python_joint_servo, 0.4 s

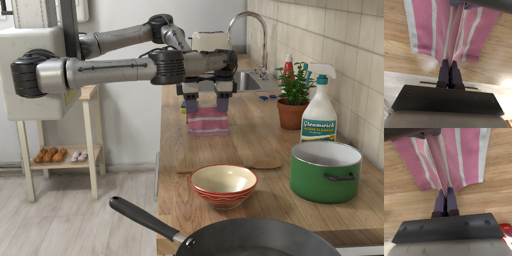R joints 92 0 -98 59 98 -86 -124, 606 54 987, -4 0 -100, -4 100 0, 4. L joints 102 22 -108 104 95 -74 81, 494 47 987, 5 0 -100, 3 -100 0, 5. Torso joints 398. Base. Camera 439 -1446 1415, 4 95 -32, 100 -4 -2
right.servo_j([1.610, 0.005, -1.704, 1.027, 1.710, -1.499, -2.166])
right.gripper.move(0.004)
left.servo_j([1.783, 0.390, -1.884, 1.809, 1.667, -1.294, 1.411])
left.gripper.move(0.005)
torso.move(0.398)
base.move(0.000, 0.000, 0.000)

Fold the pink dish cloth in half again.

right.servo_j([1.699, -0.115, -1.655, 0.879, 1.766, -1.601, -2.188])
right.gripper.move(0.000)
left.servo_j([1.912, 0.505, -1.859, 1.866, 1.785, -1.362, 1.331])
left.gripper.move(0.000)
torso.move(0.399)
